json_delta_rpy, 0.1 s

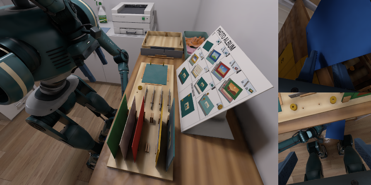R 230 -11 1028, 29 0 -96, 1 -100 0, 108. L 311 -24 551, 22 -78 -58, -44 45 -77, 29. Base. Camera 476 -388 1316, -15 69 -71, 98 20 -2

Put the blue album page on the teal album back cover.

{"left": {"grip": 0.23}}
